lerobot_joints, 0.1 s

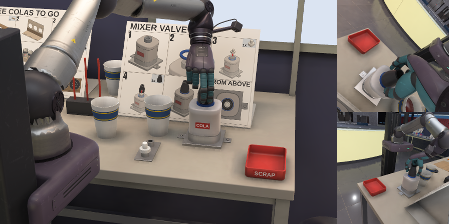R joints -4 67 -45 49 14 101 131, 581 -196 139, 0 0 -100, -94 -35 0, 52, tips 15 13 124, 24 81 126, 7 81 126, -10 40 66, -22 39 60. Torso joints 700. Base. Camera -789 -616 724, 85 33 -41, 36 -93 0
{"j1.pos": -4.1, "j2.pos": 67.4, "j3.pos": -45.0, "j4.pos": 48.6, "j5.pos": 14.3, "j6.pos": 101.0, "j7.pos": 131.4, "grip.pos": 55, "thumb_x.pos": 15.0, "thumb_y.pos": 13.2, "thumb_z.pos": 124.4, "index_x.pos": 24.0, "index_y.pos": 80.5, "index_z.pos": 125.8, "middle_x.pos": 6.6, "middle_y.pos": 80.5, "middle_z.pos": 125.6, "ring_x.pos": -10.1, "ring_y.pos": 40.0, "ring_z.pos": 65.8, "little_x.pos": -21.7, "little_y.pos": 38.7, "little_z.pos": 59.9, "t1.pos": 700.4, "forward.pos": 0.0, "left.pos": 0.0, "turn_left.pos": 0.0}

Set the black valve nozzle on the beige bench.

{"j1.pos": -4.1, "j2.pos": 67.4, "j3.pos": -45.0, "j4.pos": 48.6, "j5.pos": 14.3, "j6.pos": 101.0, "j7.pos": 131.4, "grip.pos": 49, "thumb_x.pos": 15.0, "thumb_y.pos": 17.2, "thumb_z.pos": 124.4, "index_x.pos": 24.0, "index_y.pos": 76.5, "index_z.pos": 125.8, "middle_x.pos": 6.6, "middle_y.pos": 76.5, "middle_z.pos": 125.6, "ring_x.pos": -10.1, "ring_y.pos": 40.1, "ring_z.pos": 65.4, "little_x.pos": -21.4, "little_y.pos": 38.7, "little_z.pos": 59.9, "t1.pos": 700.4, "forward.pos": -0.2, "left.pos": 0.0, "turn_left.pos": 0.0}
